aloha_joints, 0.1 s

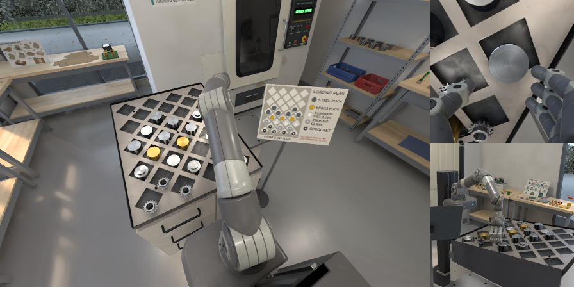R joints 10 57 -26 58 7 74 17, 755 -277 118, 13 0 -99, 29 -96 4, 94, tips 0 -58 175, 30 54 178, 0 59 178, -30 54 178. Torso joints 828. Base. Head -27 48. Camera 10 120 798, 60 -31 -74, -45 -89 0
[0.181, 0.989, -0.447, 1.021, 0.114, 1.296, 0.298, 0.61, 0.000, -0.058, 0.175, 0.030, 0.054, 0.178, 0.000, 0.059, 0.178, -0.030, 0.054, 0.178, 0.828, 0.000, 0.000, 0.000, -0.472, 0.833]

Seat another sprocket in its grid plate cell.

[0.151, 0.880, -0.467, 1.243, 0.153, 1.184, 0.343, 0.60, 0.000, -0.059, 0.175, 0.030, 0.056, 0.178, 0.000, 0.057, 0.178, -0.030, 0.056, 0.178, 0.827, 0.000, 0.000, 0.000, -0.471, 0.833]
